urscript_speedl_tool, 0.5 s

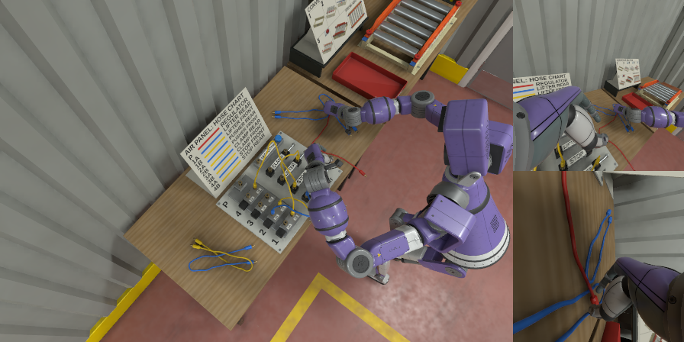R 347 1530 1076, 22 69 69, -95 1 30, 14, tips 15 27 124, 15 67 125, 6 44 74, -10 40 66. L 230 1177 624, 58 73 36, 53 0 -85, 14, tips 15 -27 124, 15 -67 125, 7 -44 74, -10 -40 66. Base. Camera 2370, -2 90 43, 100 2 0

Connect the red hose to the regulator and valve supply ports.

speedl(in_tool([-0.002, -0.002, 0.024, 0.01, 0.01, -0.01]), a=5) # right
rq_move(218) # right
set_thumb([0.000, 0.000, 0.000]) # right
set_index([0.000, 0.000, 0.000]) # right
set_middle([0.000, 0.000, 0.000]) # right
set_ring([0.000, 0.000, 0.000]) # right
speedl(in_tool([0.000, 0.000, 0.000, 0.00, 0.00, 0.00]), a=5) # left
rq_move(219) # left
set_thumb([0.000, 0.000, 0.000]) # left
set_index([0.000, 0.000, 0.000]) # left
set_middle([0.000, 0.000, 0.000]) # left
set_ring([0.000, 0.000, 0.000]) # left
set_base([0.000, 0.000, 0.000])
